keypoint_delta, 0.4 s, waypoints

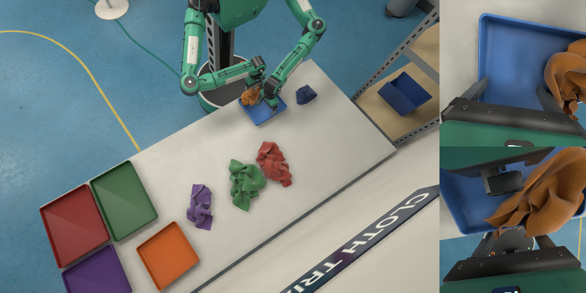R 184 1219 836, 0 100 0, -85 0 -52, 82. L 255 1215 701, 2 100 -4, -53 4 85, 107. Base. Camera 2015, -1 94 35, 100 1 0

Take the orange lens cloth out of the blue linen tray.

R509502488500500500500500500 L497515505505506495509493488 B500500500
